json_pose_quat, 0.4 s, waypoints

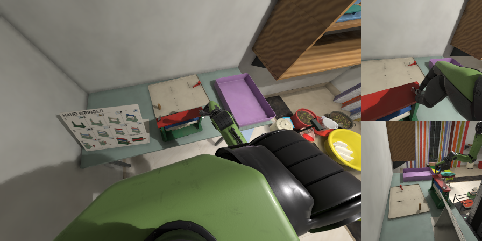R 408 -249 221, 29 26 -92, 75 -66 5, 4, tips 16 32 124, 16 58 125, 7 45 63, -10 43 56. Base. Camera 109 -19 828, 42 -13 -90, -29 -96 0
{"arm": {"position": [0.408, -0.249, 0.221], "rotation": [0.059, -0.889, -0.411, -0.192], "gripper": 0.004, "thumb": [0.016, 0.032, 0.124], "index": [0.016, 0.058, 0.125], "middle": [0.007, 0.045, 0.063], "ring": [-0.010, 0.043, 0.056]}, "base": [0.000, 0.000, 0.000]}

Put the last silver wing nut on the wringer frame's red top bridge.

{"arm": {"position": [0.408, -0.248, 0.218], "rotation": [0.060, -0.888, -0.412, -0.192], "gripper": 0.000, "thumb": [0.016, 0.040, 0.122], "index": [0.017, 0.051, 0.122], "middle": [0.007, 0.045, 0.064]}}
